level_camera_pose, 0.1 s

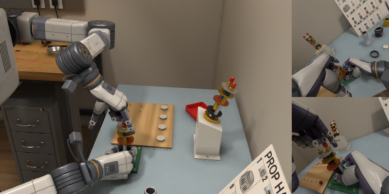R -59 611 745, 15 36 92, 99 -12 -11, 6, tips 22 32 123, 17 64 125, 7 43 69, -10 41 61, -21 40 55. L -92 518 726, -6 100 1, -99 -6 11, 72, tips 15 12 123, 15 -105 124, 6 -44 74, -10 -40 66, -21 -39 59. Base. Camera 1475, 0 50 87, 100 -1 0
R485653436515536592599488489006t500500500i500500500m500500500r500500500l500500500 L477629431494600501401494511072t500500500i500500500m500500500r500500500l500500500 B500500500

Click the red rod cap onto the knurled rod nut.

R485656436514538591599490489000t495513497i500485496m500500497r500501497l500500499 L477631431493600501401493511072r500500499
